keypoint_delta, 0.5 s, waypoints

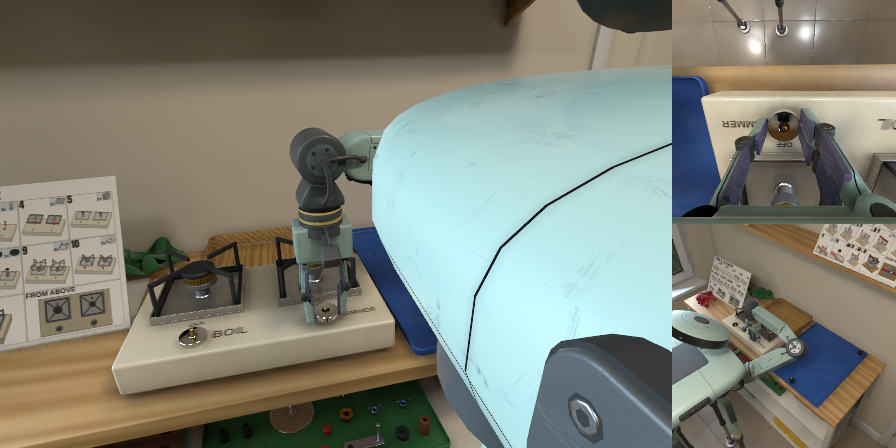R -30 351 497, 0 100 0, -98 0 -20, 40. Base. Camera 443, -1 39 92, 100 4 0

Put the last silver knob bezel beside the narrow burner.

R500507500496501499505501501
